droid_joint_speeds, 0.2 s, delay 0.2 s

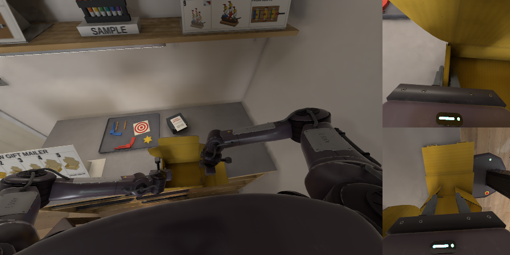R joints 66 38 -109 108 -60 -32 69, 337 -130 878, 7 -1 -100, -100 6 -7, 45. L joints 48 40 -114 104 0 -62 -77, 377 118 832, 54 2 -84, -7 -100 -6, 12. Torso joints 889. Base. Head -9 54. Camera 122 -9 1590, 58 -9 -81, -15 -99 0

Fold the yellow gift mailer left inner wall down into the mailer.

[0.00, 0.00, 0.00, -0.01, 0.00, 0.01, -0.01, 0.58, -0.07, -0.04, 0.03, -0.08, 0.04, 0.03, -0.05, 0.92, -0.001, 0.000, 0.000, 0.00, 0.00, 0.00]
